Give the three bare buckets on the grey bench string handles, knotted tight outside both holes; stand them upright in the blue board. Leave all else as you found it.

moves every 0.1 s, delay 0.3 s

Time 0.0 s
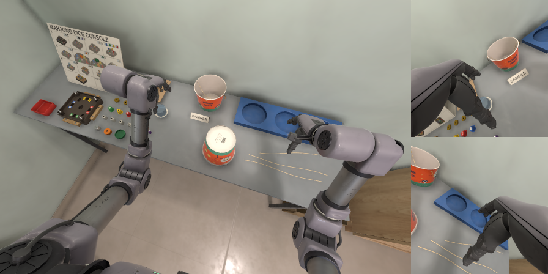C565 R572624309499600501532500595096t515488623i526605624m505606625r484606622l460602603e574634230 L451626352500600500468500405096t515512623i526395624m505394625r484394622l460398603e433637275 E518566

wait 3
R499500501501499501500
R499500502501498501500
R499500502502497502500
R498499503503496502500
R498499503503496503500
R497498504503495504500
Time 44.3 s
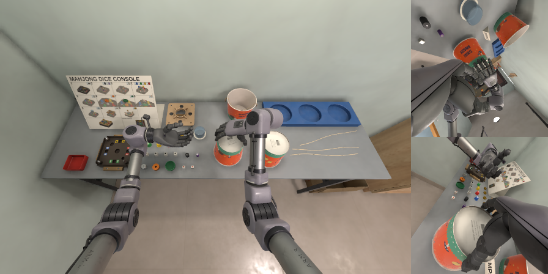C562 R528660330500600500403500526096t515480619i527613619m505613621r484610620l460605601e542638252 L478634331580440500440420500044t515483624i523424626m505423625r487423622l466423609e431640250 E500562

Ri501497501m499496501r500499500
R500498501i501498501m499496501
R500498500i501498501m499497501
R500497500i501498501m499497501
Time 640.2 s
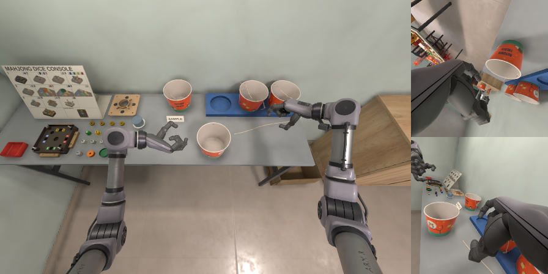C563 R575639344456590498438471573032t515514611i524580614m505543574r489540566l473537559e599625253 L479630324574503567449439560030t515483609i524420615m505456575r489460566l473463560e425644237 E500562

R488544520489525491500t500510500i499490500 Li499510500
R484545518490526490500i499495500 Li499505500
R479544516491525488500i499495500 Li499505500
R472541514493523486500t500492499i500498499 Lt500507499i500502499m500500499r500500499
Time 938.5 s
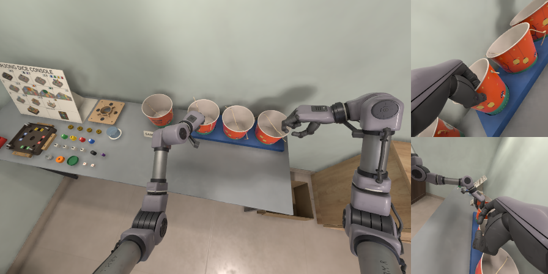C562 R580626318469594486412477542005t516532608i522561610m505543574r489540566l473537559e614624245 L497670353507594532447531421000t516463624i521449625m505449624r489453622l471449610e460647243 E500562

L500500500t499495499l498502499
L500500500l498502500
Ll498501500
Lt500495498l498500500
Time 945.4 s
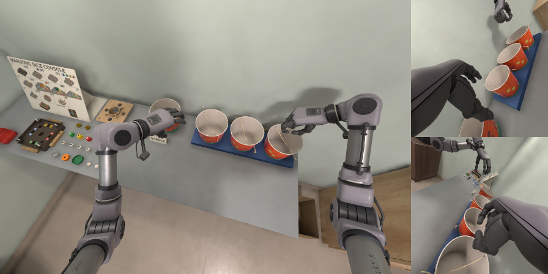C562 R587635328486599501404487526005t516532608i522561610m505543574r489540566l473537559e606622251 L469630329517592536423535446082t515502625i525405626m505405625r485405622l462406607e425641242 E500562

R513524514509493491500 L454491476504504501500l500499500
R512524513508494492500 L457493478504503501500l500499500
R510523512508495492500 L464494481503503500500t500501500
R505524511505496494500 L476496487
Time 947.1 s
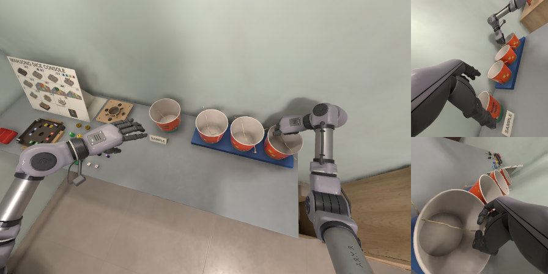C562 R596664343507597524401505509005t516532608i522561610m505543574r489540566l473537559e593626257 L436624312519589542418538457096t515512623i526395624m505394625r484394622l461399604e374612215 E500562

R501510502
R501507502
R500504501
hold
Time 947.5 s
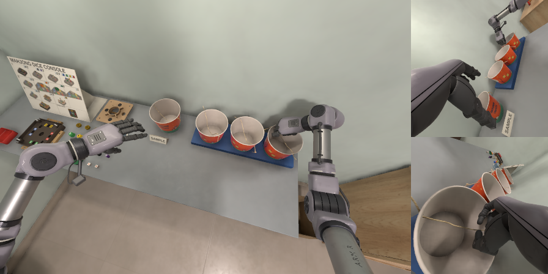C562 R596668343507597523401505509005t516532608i522561610m505543574r489540566l473537559e592626258 L436624312519589542418538457096t515512623i526395624m505394625r484394622l461399604e374612215 E500562

hold
hold
Rt500503500i500496500
Rt500504500i500495500
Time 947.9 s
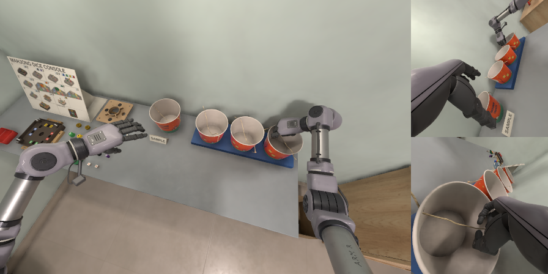C562 R596670343507597523401505509005t516532608i522561610m505543574r489540566l473537559e591626258 L436624312519589542418538457096t515512623i526395624m505394625r484394622l461399604e374612215 E500562

Rt500504500i500495500
Rt500503500i500495500
Rt500503500i500495500
Rt500503500i500495499
Rt500503500
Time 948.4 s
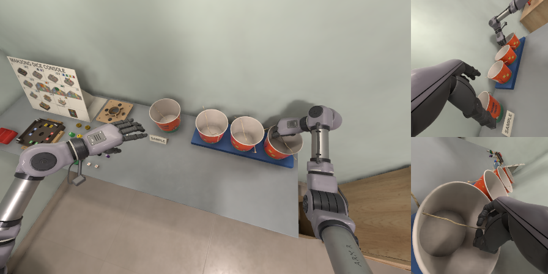C562 R596670343507597523401505509000t516536608i522555610m505543574r489540566l473537559e591626258 L436624312519589542418538457096t515512623i526395624m505394625r484394622l461399604e374612215 E500562

Rt500504500i500495499
Rt500504500
Rt500504500i500495499
Rt500505499
Rt500506499
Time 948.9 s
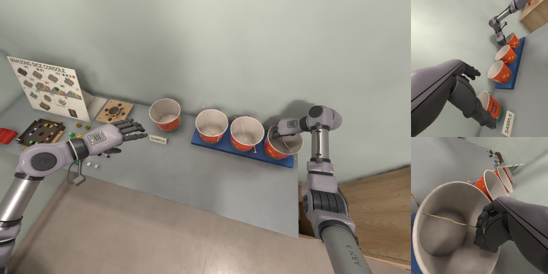C562 R596670343507597523401505509000t516539609i521551610m505543574r489540566l473537559e591626258 L436624312519589542418538457096t515512623i526395624m505394625r484394622l461399604e374612215 E500562

Rt500503498i500497497
Rt501505497i500494496m500500498r500500498l500500498
Rt501506496i500493495m500500497r500500497
Rm500500497l500500497
Rm500500497r500500497
Rm500500497r500500497l500500498
Rm500500497l500500498
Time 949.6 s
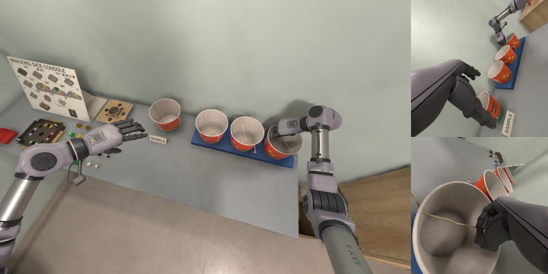C562 R596670343507597523401505509000t515541609i521549610m505543573r489541565l473537558e591626258 L436624312519589542418538457096t515512623i526395624m505394625r484394622l461399604e374612215 E500562

Rm500500497r500500497l500500498
Rm500500497l500500498
Rm500500497r500501497l500501498
Rm500500497r500501497l500501498
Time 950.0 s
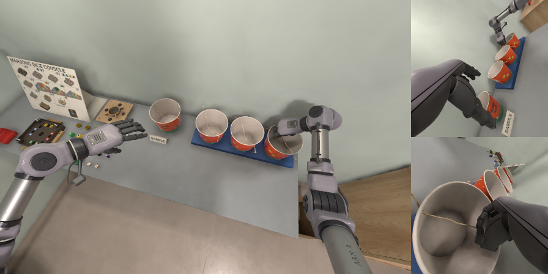C562 R596670343507597523401505509000t515541609i521549610m505544569r489540561l473537555e591626258 L436624312519589542418538457096t515512623i526395624m505394625r484394622l461399604e374612215 E500562

R500501500m500500497l500501498
R501502499m500501498r500501498
R501505497l500501499
R501508495m500501499r500501499
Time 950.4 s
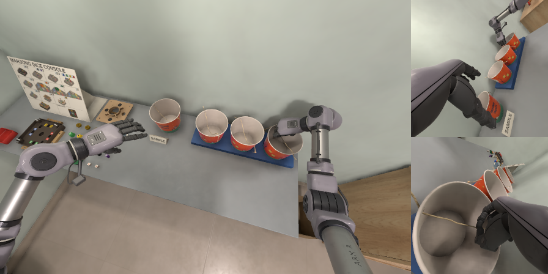C562 R596670344507597524401505509000t515541609i521549610m505544565r488541557l473538553e591626258 L436624312519589542418538457096t515512623i526395624m505394625r484394622l461399604e374612215 E500562

R501511493l500501499
R501513492l500501499
R501513493
R502512494
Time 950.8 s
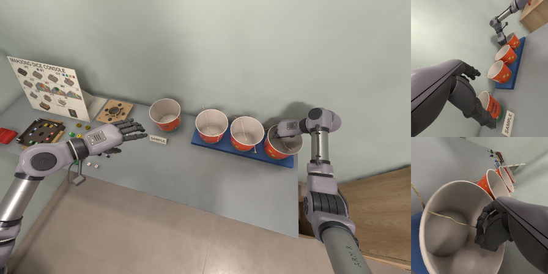C562 R596673342507597524401505509000t515541609i521549610m505545563r488542556l472539551e592627257 L436624312519589542418538457096t515512623i526395624m505394625r484394622l461399604e374612215 E500562

R502511494
R502511494
R502511494
R502511494
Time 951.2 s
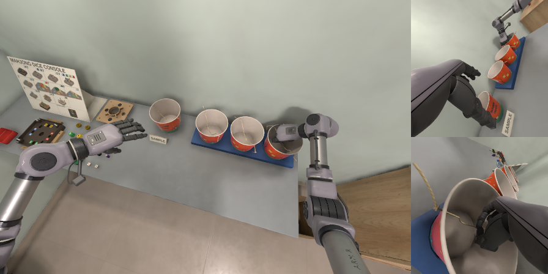C562 R597678339507597524401505509000t515541609i521549610m505545563r488543556l472540551e592629253 L436624312519589542418538457096t515512623i526395624m505394625r484394622l461399604e374612215 E500562

R502510495
R502510495
R501509496
R501506497
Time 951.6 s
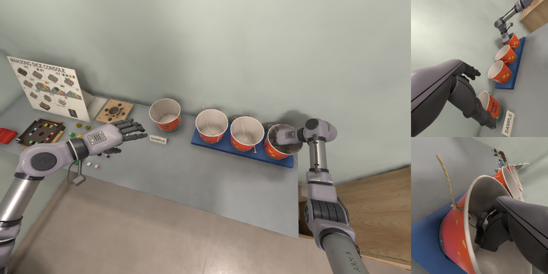C562 R598683337507597524401505509000t515541609i521549610m505545563r488543556l472540551e593630251 L436624312519589542418538457096t515512623i526395624m505394625r484394622l461399604e374612215 E500562

R500503499
hold
R500500500
hold
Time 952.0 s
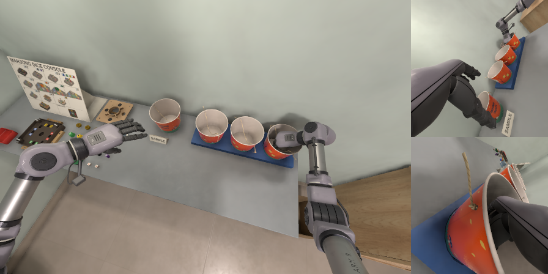C562 R598686335507597523401505509000t515541609i521549610m505545563r488543556l472540551e593631250 L436624312519589542418538457096t515512623i526395624m505394625r484394622l461399604e374612215 E500562

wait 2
R500501499
R501503498
R501505497500501499500
R501506496
R500506496
R501505497
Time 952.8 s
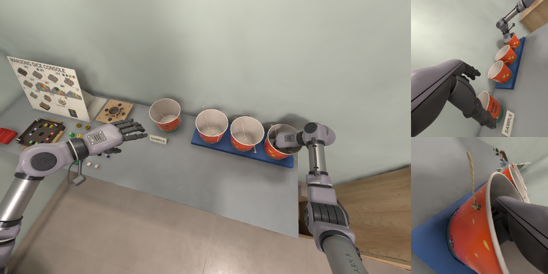C562 R598686335507597524401505509000t515541609i521549610m505545563r488543556l472540551e593632249 L436624312519589542418538457096t515512623i526395624m505394625r484394622l461399604e374612215 E500562

hold
hold
hold
Rt501505497i500495496m500500501r500500501l500500501
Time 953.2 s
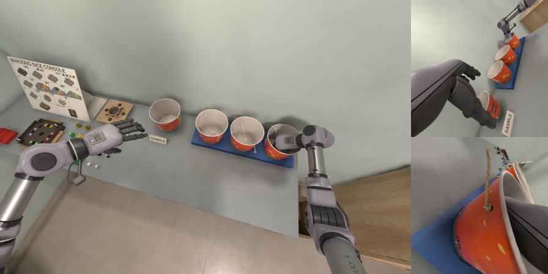C562 R599689333508597523401506509000t515541609i521549610m505545563r488543556l472540551e593633248 L436624312519589542418538457096t515512623i526395624m505394625r484394622l461399604e374612215 E500562

Rt501499498i500502498m500499505r500499504l500499504
Rt501493500i501509500m500499509r500497507l501497506
Rt500491500i501511500m500501508r500499506l500499505
Rt500491501i501511501m500500506r500499506l500499505
Rt500496500i501505500m500500504r500500504l500500504
hold
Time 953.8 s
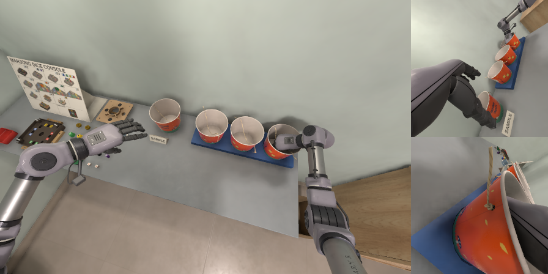C562 R599689333508597523401506510000t516536608i522556609m505544570r489540562l473538556e593633248 L436624312519589542418538457096t515512623i526395624m505394625r484394622l461399604e374612215 E500562

Ri500499500
R500500501r500500501
hold
hold
R499500501
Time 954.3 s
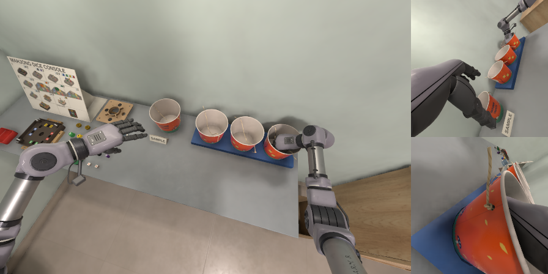C562 R599689333508597523401506510006t515532608i522561609m505544574r489540566l473538560e593633248 L436624312519589542418538457096t515512623i526395624m505394625r484394622l461399604e374612215 E500562

R499500501499500501500
hold
hold
R500500500
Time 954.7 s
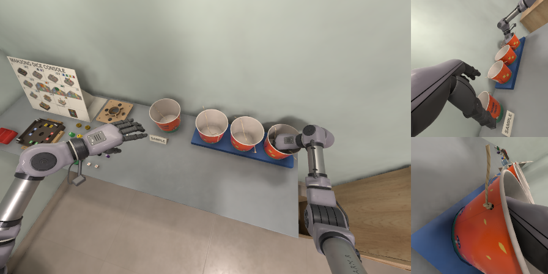C562 R599689334508597523401506509005t515532608i522561609m505544574r489540566l473538560e593632249 L436624312519589542418538457096t515512623i526395624m505394625r484394622l461399604e374612215 E500562

R500499500
R499496500
R499489500
R498482500
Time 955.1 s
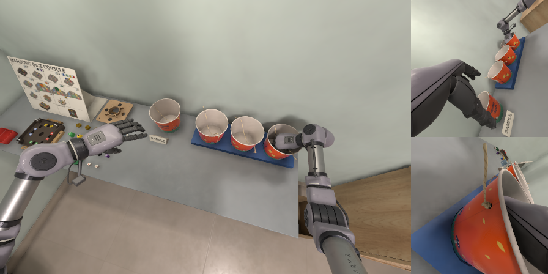C562 R599689334507597523401505509005t515532608i522561609m505544574r489540566l473538560e593632249 L436624312519589542418538457096t515512623i526395624m505394625r484394622l461399604e374612215 E500562

R498473502
R498464504
R496459505
R493459505
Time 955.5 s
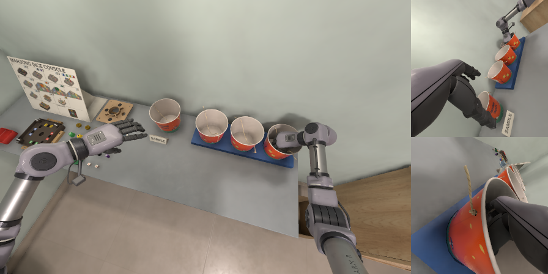C562 R598681334508597523401506509005t515532608i522561609m505544574r489540566l473538560e594632248 L436624312519589542418538457096t515512623i526395624m505394625r484394622l461399604e374612215 E500562

R487460505
R482462504
R476470504
R469481506500501500500
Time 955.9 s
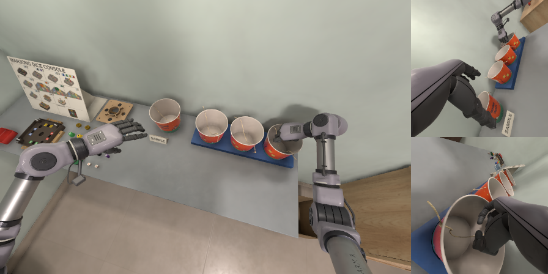C562 R595664336508597523401506510005t515532608i522561609m505544574r489540566l473538560e595630250 L436624312519589542418538457096t515512623i526395624m505394625r484394622l461399604e374612215 E500562

R462490508
R457497509500502500500
R457501509500502500500
R456502510500502500500
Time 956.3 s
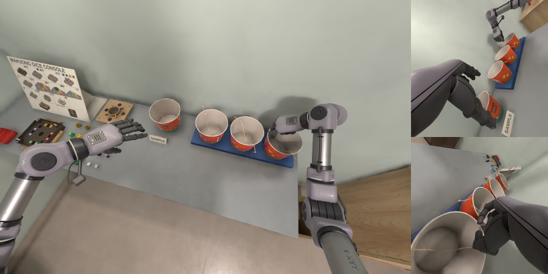C562 R582654339508597523401506511005t515532608i522561609m505544574r489540566l473538560e588631254 L436624312519589542418538457096t515512623i526395624m505394625r484394622l461399604e374612215 E500562

R459507509500502500500
R465516508
R471525506
R479529504
